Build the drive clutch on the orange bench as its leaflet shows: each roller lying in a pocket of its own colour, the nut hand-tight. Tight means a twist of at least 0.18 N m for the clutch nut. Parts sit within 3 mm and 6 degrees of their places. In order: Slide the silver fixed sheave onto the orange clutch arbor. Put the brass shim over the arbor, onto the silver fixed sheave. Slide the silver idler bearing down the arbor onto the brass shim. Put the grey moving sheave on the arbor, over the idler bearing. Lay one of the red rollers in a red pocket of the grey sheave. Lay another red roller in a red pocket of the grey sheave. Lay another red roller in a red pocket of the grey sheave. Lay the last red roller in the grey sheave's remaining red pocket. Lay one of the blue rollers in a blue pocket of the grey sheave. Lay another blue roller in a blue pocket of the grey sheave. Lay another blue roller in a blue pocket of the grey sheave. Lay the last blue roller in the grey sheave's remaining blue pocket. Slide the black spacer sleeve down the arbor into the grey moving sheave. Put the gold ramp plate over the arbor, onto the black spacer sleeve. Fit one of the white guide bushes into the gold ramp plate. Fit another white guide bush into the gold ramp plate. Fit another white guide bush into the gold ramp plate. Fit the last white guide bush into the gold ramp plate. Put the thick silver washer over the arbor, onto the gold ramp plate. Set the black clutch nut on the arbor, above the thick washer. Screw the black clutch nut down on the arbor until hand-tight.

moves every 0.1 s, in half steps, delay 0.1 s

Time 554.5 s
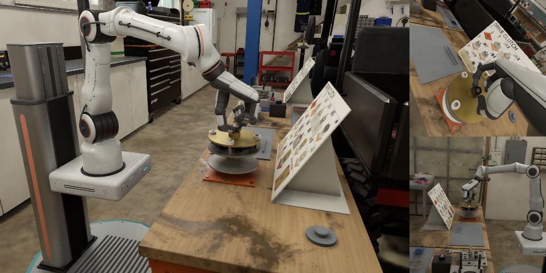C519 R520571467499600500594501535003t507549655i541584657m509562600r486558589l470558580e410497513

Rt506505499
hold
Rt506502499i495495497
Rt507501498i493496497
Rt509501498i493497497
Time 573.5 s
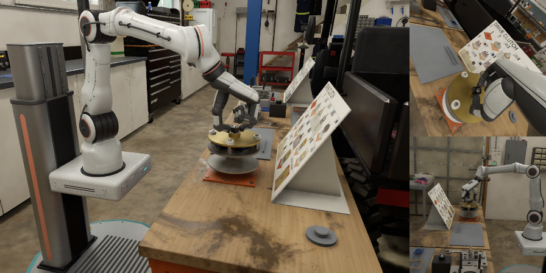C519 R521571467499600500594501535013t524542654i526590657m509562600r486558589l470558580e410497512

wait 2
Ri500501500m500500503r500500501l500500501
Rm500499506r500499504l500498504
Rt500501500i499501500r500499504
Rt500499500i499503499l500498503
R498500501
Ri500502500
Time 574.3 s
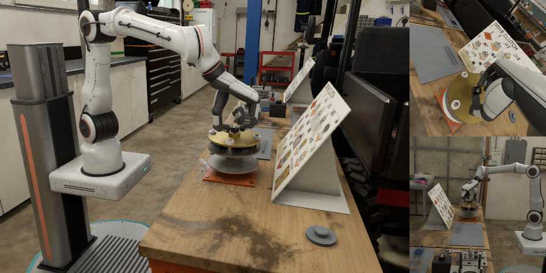C519 R520571467499600500594501535015t524541654i524592657m509561605r486557593l470556584e410497512

R498500501
hold
R498500501
R497502499
hold
R500500500
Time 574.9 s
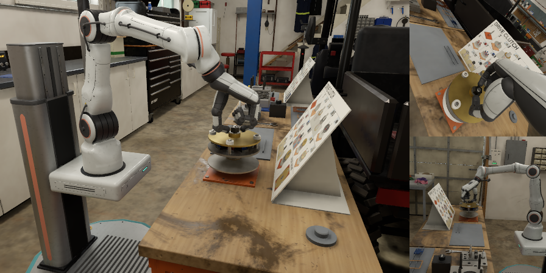C519 R520572467499600500594501535017t524539654i524594657m509561605r486557593l470555584e410497513

hold
R498500501
hold
R498500501
R500500500
hold
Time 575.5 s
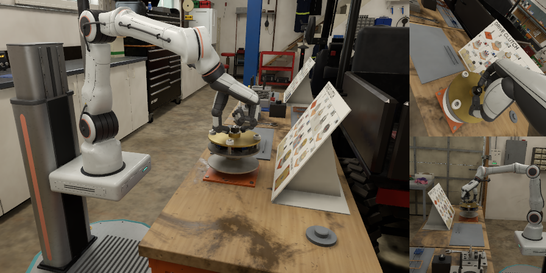C519 R520572467499600500594501535017t524539654i524594657m509561605r486557593l470555584e410497512

R498500501
hold
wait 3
R500496500
R500494500
R497494499
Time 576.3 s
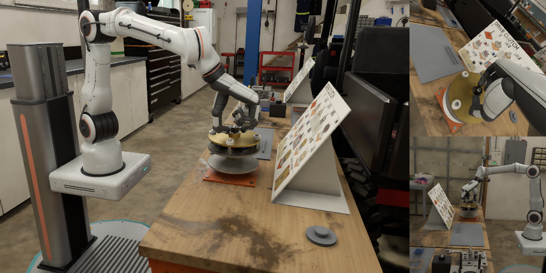C519 R521572467499600500594501535017t524539654i524594657m509561605r486557593l470555584e410497512

R497494499
hold
hold
R498498501
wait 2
Rt500506500i500495500
hold
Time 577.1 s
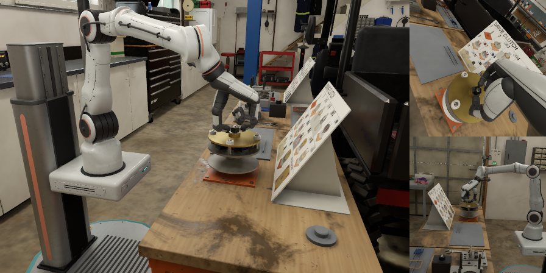C519 R520571466499600500594501535017t524540654i524594657m509561605r486557593l470555584e410497512

Ri500495500
Rt500497500i501495500
Ri500498500
Rt500499499i500498499m499500499
Rt501505499i501496498m500500496r500501497l500501497
Rt501506499i501495498m500499495r500500496l501500496
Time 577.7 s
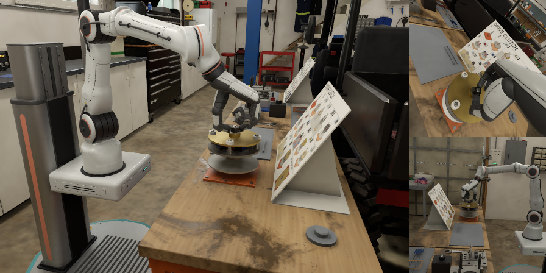C519 R521571467499600500594501535012t524541655i525588657m509561605r486557593l470555584e410497512

Rt501505499i501495498m500500495r500500496l501501496
Rt501505499i501494498m500500495r500500496l501501496
Rt500505498m500500495r500500496
Rt500506498i501493498m500500496r500501496l500500497
Rm500500496r500501496l500500497
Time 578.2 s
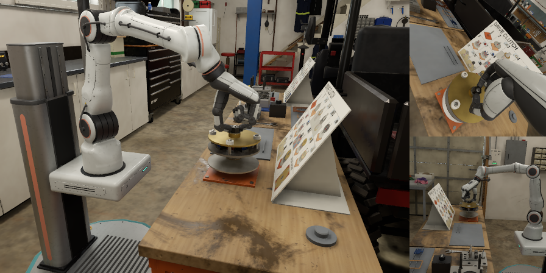C519 R521571466499600500594501535008t525544654i525587656m509561597r486557587l471557578e410497512

Rm500500496r499501496l500501497
Rm500501496r499501496l500501497
hold
Rm500502498r500502498l500501498
hold
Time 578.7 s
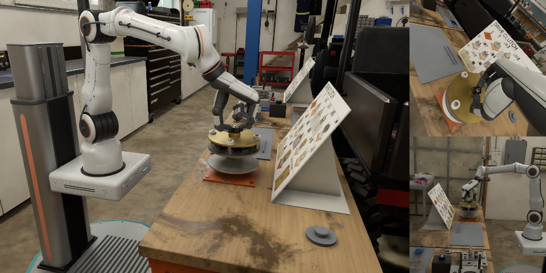C519 R521571466499600500594501534008t524544654i525586657m509562591r486559582l470558574e410497512

hold
Rm500501499r499501499l500501499
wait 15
R498500501500506500500
R498500501500520500500
R498498501500528500500
R498498501500530500500
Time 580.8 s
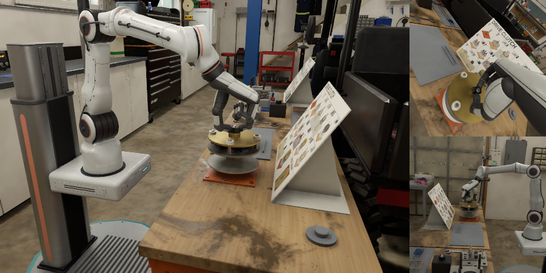C519 R521571467499600500596501528009t524544654i525586656m509564589r485561580l469560572e408497514

R498498501497530499500
R498498501497530499500
R500498500499530498500
R500498500500530500500
R498498501498530501500
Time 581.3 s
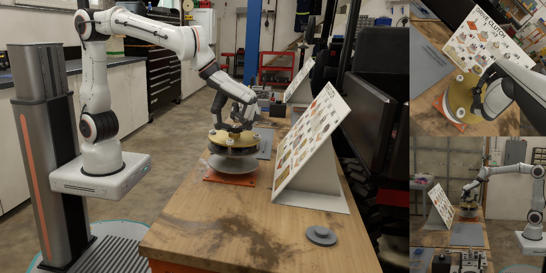C519 R521571467499600501600501499009t523544654i526585656m509564589r485561580l469560572e403496518

R498498501498530501500t503507498
R498498501497532499500
R501498502497530499500
R501498502500530500500
R500498500500528500500
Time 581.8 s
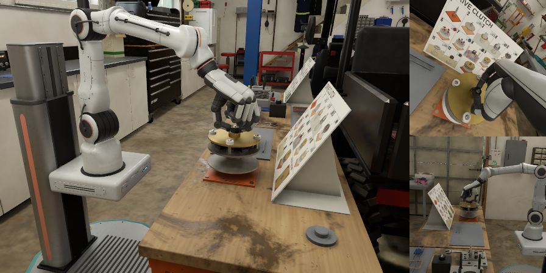C519 R521571467499600501596501471009t521544654i526585656m509564589r485561580l469560572e398496521

R498498501498528501500
R499500503498528501500
R499500503498528501500t506508497i501496498
R499500503498528501500
R500498500499526503500
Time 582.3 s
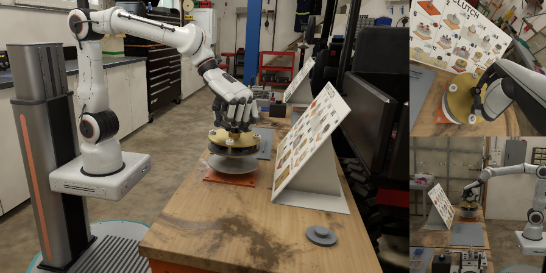C519 R520571467500600501585501447009t521544655i526584656m509564589r485561580l469560572e397496522

R501498502501518502500
R503498503500508500500i500497499
R503498503498502501500
hold
Rt506508497
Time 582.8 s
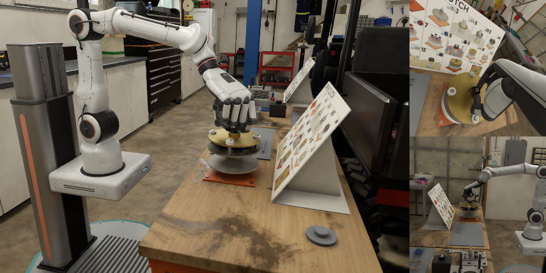C519 R520571467500600501577501436009t522544655i526584656m509564589r485561580l469560572e397496522

R503498501500512500500i500498499
R502498499500526500500
R503498501499534503500
R503498501499536503500
R504498500499536503500
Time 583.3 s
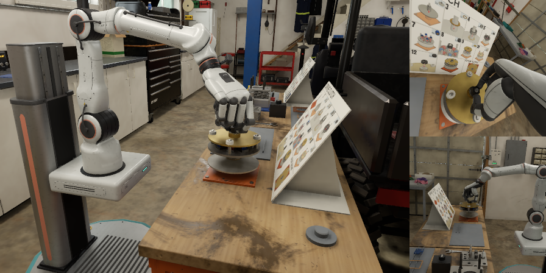C519 R520571467500600501566501425009t522544655i526583655m509564589r485561580l469560572e398496522

R504498498499538503500
R504498498499538503500t503507497i500497498
R502498499499538503500
R504498498499538503500
R501500497501538502500i500498500
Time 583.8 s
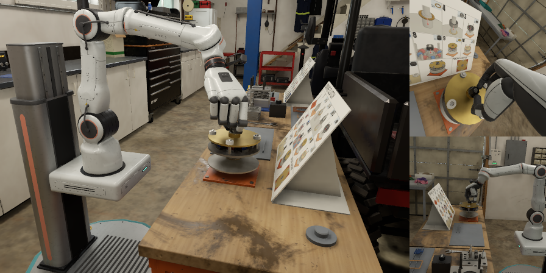C519 R519571466501600501540501408008t521544655i526582655m509564589r485561580l469560572e403496520

R502500499502538504500t506507497i500499500
R501498497500538504500t506507498i500499500
R501498497500538504500r500501499
R501500497501536502500
R501500497501536502500
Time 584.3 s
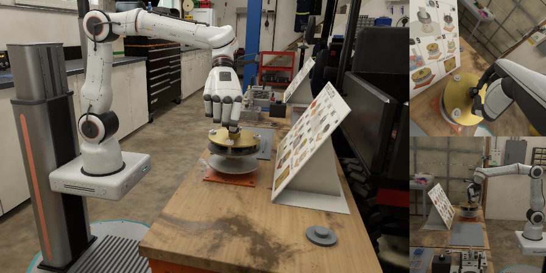C519 R519571467502600501505501400008t520543655i526580654m509564589r485561580l469560572e412497519

R501500497500492500500
hold
hold
R500498496
hold
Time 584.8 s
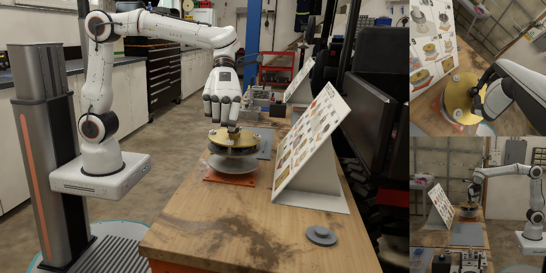C519 R519571467502600501499501400007t521544655i526580654m509564589r485561579l469560572e412497519

R499500498500500500500
Rt503504498i499503501m500499504r500499502l501498503
Rt503500500i499508502m500499508r500497509l501498505
Rt502497500i498511502m500498509r501495510l501497511
Rt503497500m500499511r500498510l500498506
Rt502498500m500499508r500499506
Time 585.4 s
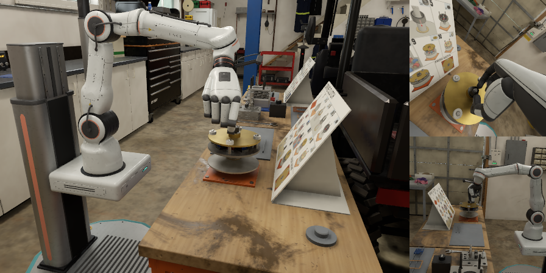C519 R519571467503600500499500400011t523543655i525588656m509563596r486558587l470557578e412497519

Rt502499500m500499505l500500503
Rm500500503r500500502l501500502
Rl501500503
hold
Rt501502499
hold
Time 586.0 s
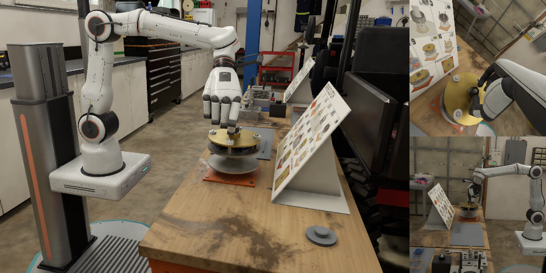C519 R519571467502600501499501400015t525540655i524592656m509561606r486557594l470556584e412497519

hold
hold
Rt501502500
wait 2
R500498500500496500500t500503499
R502498499500482500500
R503498501500470500500
R503498501500464500500
R503498501501462497500
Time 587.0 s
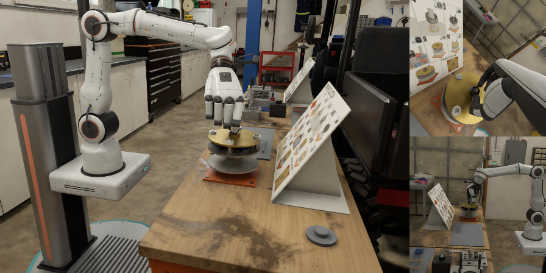C519 R519571467501600501511501401014t524542654i524592656m509561606r486557594l470556584e409496519

R501498502501462497500
R501498502499462498500
R502498504499458498500t500499500
R500498504502458499500t500498501
R499496503501458497500
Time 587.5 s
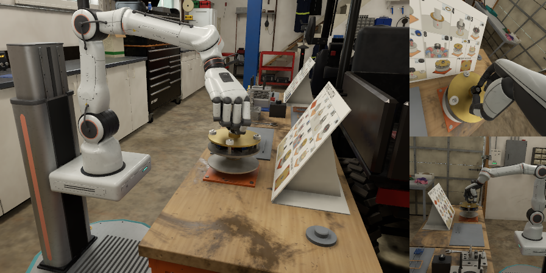C519 R520571468501600501551501414013t525543654i524592656m509561606r486557594l470556584e400496521

R500498500501464497500
R500498500501468497500
R500500500499472498500
R498498501499472498500
R498498501502472499500
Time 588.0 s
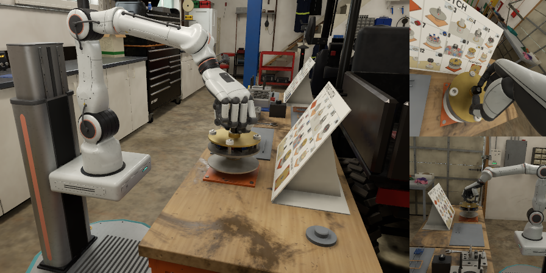C519 R520571468500600502574501432014t524541655i524592656m509562606r486557594l470556584e396496522

R498500501502472499500i500499500
R500500500502478499500
hold
hold
R500500500499500498500
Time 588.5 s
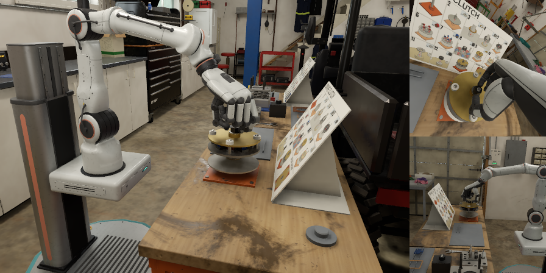C519 R520571468500600502586501449015t524541655i524593657m509562606r486557594l470556584e396496523

hold
hold
R501498502
Ri500499500
hold
hold
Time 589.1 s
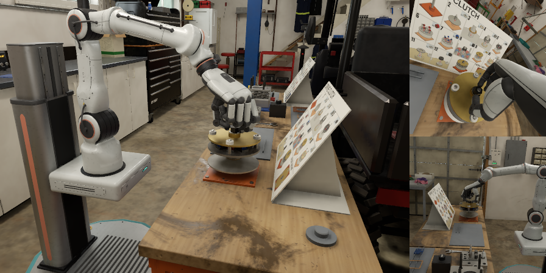C519 R520571469501600502586500449015t524541655i524592657m509562606r486557594l470556584e395496523

Rt500505500i501495500
hold
Ri500500499
Rt500498500i500498499
Rt500501498i500495498m500500498r500500499l500500499
Rt500503498i501492498m500499495r500500496l500500496
Rt501505498i502492497l501500496
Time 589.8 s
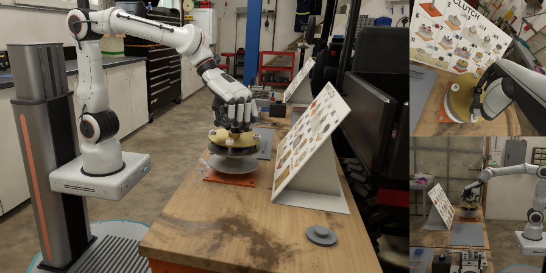C519 R520571468501600502586500449010t524544654i525590657m509562605r486557593l470556584e395496523

Rm500500495r500500496l501501496
Rt500505498i501492497m500500495r500500496l501501496
R497498499t500505498r500500496
Rm500500496r500501496l500501497
Rm500500496r500501496l500501497
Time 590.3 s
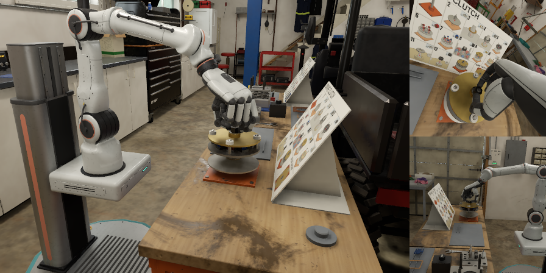C519 R520571468501600502586500449009t525545654i525589657m509561597r486557586l470557577e396496523

R498498501m500500496r500501496l500501497
Rm500501496r500501496l500501497
hold
Rm500502498r499502498l500501498
hold
Rm500502498r499502499
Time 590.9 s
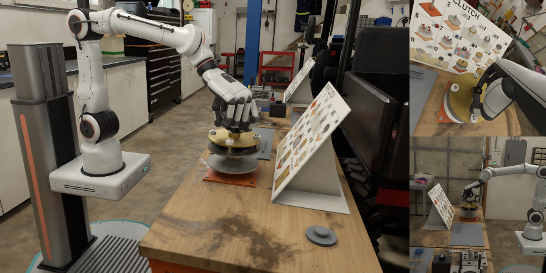C519 R520571468501600502586500449010t525545654i525589657m509563590r486559580l469559572e396496523

hold
R499498498
hold
hold
R498498501
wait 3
R498498501500504500500
R497498499500514500500
R497498499500520500500
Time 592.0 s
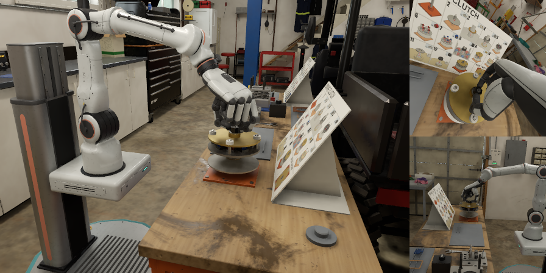C519 R520571468501600502585500448011t525544654i525588657m509564589r485560580l469559572e396496523

R500498500500520500500
R500498500500520500500
R500498500500522500500
R500500500500522500500t501507498r500501499
R500500500500520500500
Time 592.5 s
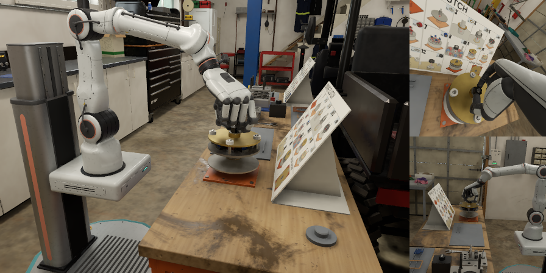C519 R520571468501600502575501434010t524544654i525587656m509564589r485560580l469559572e396496522

R500498500499520503500
R499498498499522503500
R500500500500520500500
R498500501500520500500
R498500501501522502500
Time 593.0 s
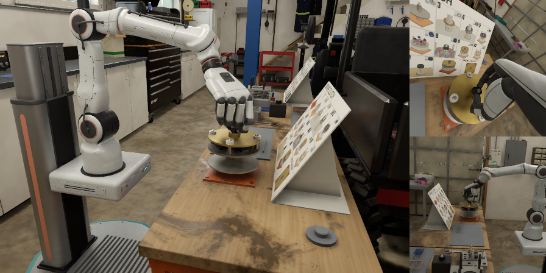C519 R521571468502600502558500419009t523545654i525586656m509564589r486561579l469559572e398496522

R499500498501522502500t503507498i501495499
R499500498498520501500
R500500500498520501500
R500500500501522502500
R498500501501522502500
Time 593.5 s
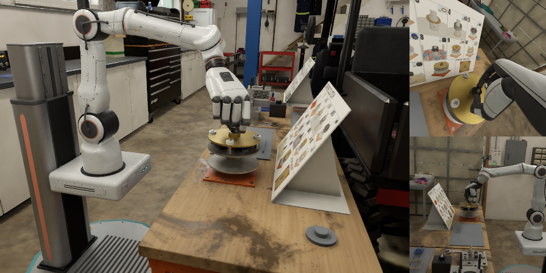C519 R521571468503600501541500409009t523545655i526585656m509564589r486561579l469559572e402496521

R500500500501520502500
R500500500501520502500
R497500499501522502500
R497500499501522502500
R498500501501522502500
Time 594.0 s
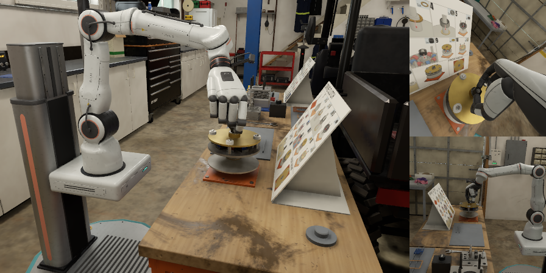C519 R521571468503600501522501402009t522545655i526586657m509564589r486561579l469559572e407496520

R498500501501522502500
R500500500500518500500
Rt505508497
R502500499501502502500
hold
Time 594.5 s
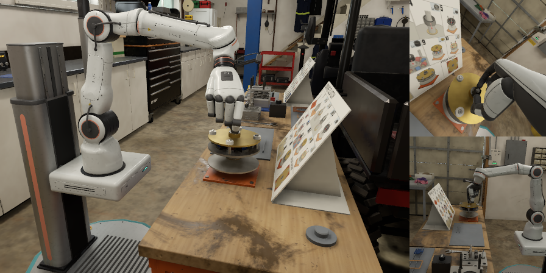C519 R521571468503600501506500400010t522545655i525586657m509564589r486561579l469559572e411497519

hold
R500500500500508500500
R498500501500522500500
R500500500501532502500
R500500500501536502500
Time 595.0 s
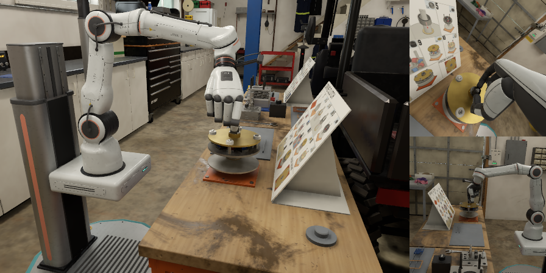C519 R520571468503600501498501400009t523545655i525586657m509564589r486561579l469559572e413497519

R500500500501536502500
R500500500501536502500
R501500497501536502500t505508497i500497499
R501500497501536502500
R498500496501534502500
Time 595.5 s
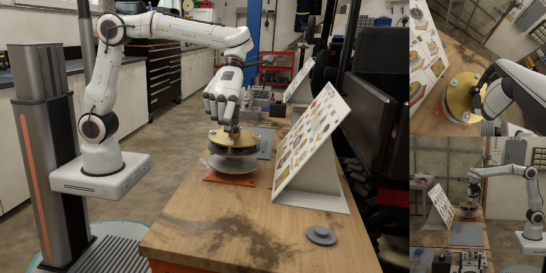C519 R520571469503600500465501406008t522545654i526584656m509564589r486561579l469559572e423499518

R498500496501534502500t506507497
R500500496502534504500
R498500496502534504500
R498500496501534502500
R498500496503532501500
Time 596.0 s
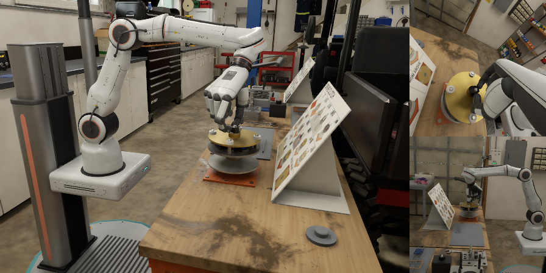C519 R520571470503600499440501420007t522546654i525584656m509564589r486561579l469559572e433503516

R497500495503532501500
R496500495503532501500
R497500495501530502500t501506498i500498498
R497502493501520502500
Rt502506498
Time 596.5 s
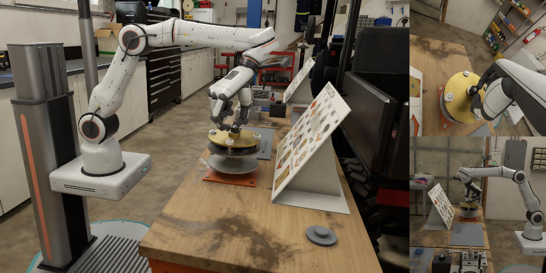C519 R520571470503600498419501441006t524546654i526582655m509564589r486561579l469559572e441508513

hold
R494500492503500501500
hold
hold
R497498499500500500500
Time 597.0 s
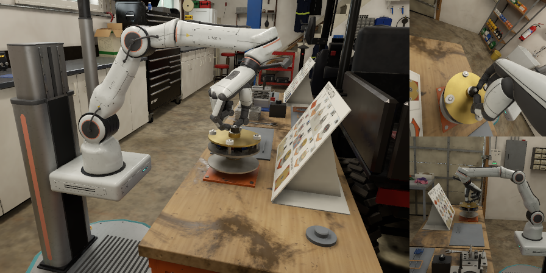C519 R520571470502600498416501446006t522545654i526581654m509564589r486561579l469559572e442508513

Rt503504498i500502500m500499503r500499502l501499502
Rt502499500i499507502m500499508r500497508l501499505
Rt501495501i498510503m500498514l502496508
Rt502495501i499509502m499500510r500498511l501498506
Rm500500504l500499503
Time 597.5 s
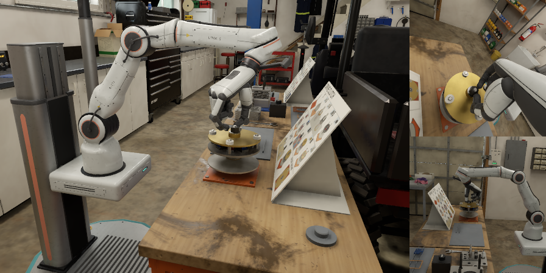C519 R520570470502600498416501446010t523544655i525587656m509563597r486558586l470557577e442508513

Rt501498500m500500503r500500505l500499502
Rl500499503
Rt500501499m500499504r500500501
Rl500500502
Rl500500502
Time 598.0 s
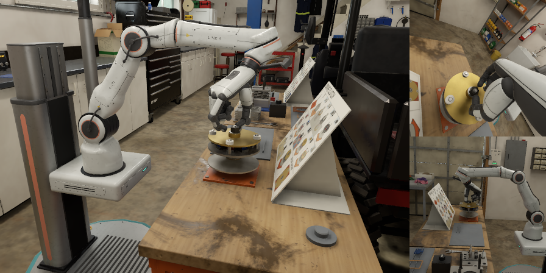C519 R520571470502600498416501446016t524540655i525592656m509562604r486557593l470555582e442508513

hold
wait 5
R499498498500494500500
R499498498500482500500
R501498497500472500500
R501498497499468498500
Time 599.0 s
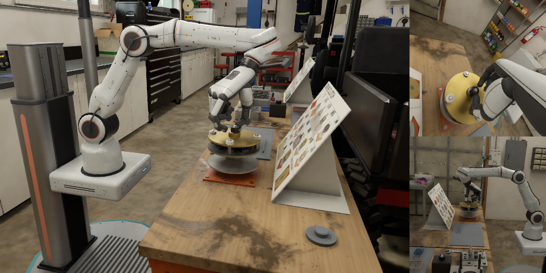C519 R520571470502600499420501441014t525541654i525592656m509561606r486557594l469555585e441507513

R501498497499468498500
R501496497499468498500
R501496497499468498500
R501496497499466498500
R499496498499466498500
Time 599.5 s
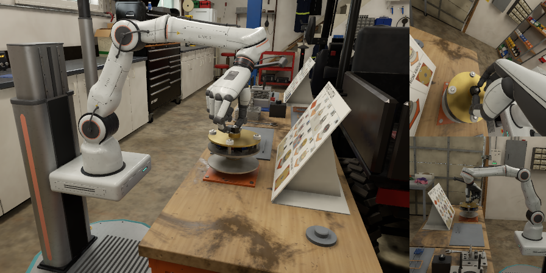C519 R521571469502600499441501419014t525541654i525592656m509561606r486557594l469555585e433503516

R499498498500466500500
R500498500500466500500
R500498500499466498500
R499496498499466498500
R499496498499466498500
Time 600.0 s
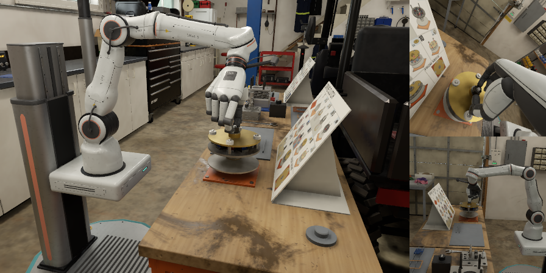C519 R521571470502600500468501405014t525541654i525592656m509561606r486557594l469555585e423500518

R497498499499466498500
R497498499501466497500
R499496498501466497500
R499496498499464498500
R497498499499464498500
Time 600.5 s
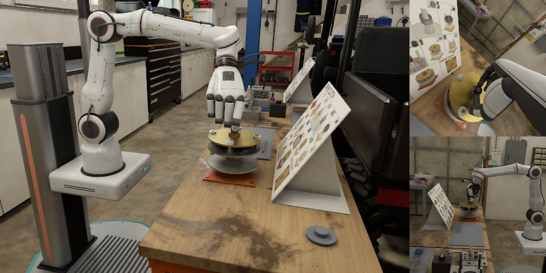C519 R521571469502600501503501400015t525541654i525593657m509561606r486557594l469555585e413497519

R497498499499464498500i499499500
R497498499499464498500
R497498499501464497500
R497498499501462497500
R497496497499462498500
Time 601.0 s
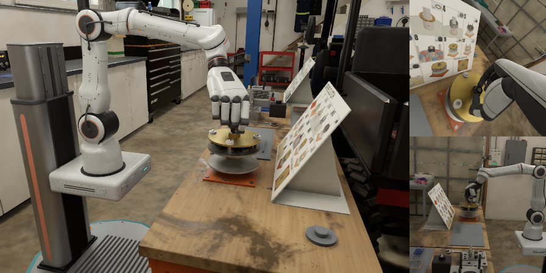C519 R521571470501600502538501407014t525541654i524592657m509561606r486557594l469555585e403496520

R497498499499462498500
R497498499501462497500
R497498499501464497500
R497498499500468500500
R497498499500472500500
